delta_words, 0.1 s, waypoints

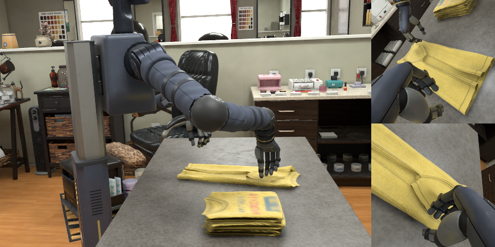R 245 488 1299, -5 99 -14, 33 15 93, 24, tips 15 27 125, 21 66 125, 4 66 126, -12 67 122, -27 69 109. L 26 444 1548, 0 100 -7, -67 5 74, 24, tips 15 -27 124, 21 -66 125, 4 -66 125, -13 -67 122, -27 -68 110. Base. Camera 543, -1 23 97, 100 4 0

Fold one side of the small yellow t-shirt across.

R left 10 up 32 away 2 tipaway 5 cw 5 tipright 2 open 1t500500500i500501500m500500499r500500500l499499500 L right 2 down 2 away 4 tipnear 2 ccw 5 tipright 1 open 1t500500500i500500500m500499500r500500500l499501500 B501500500
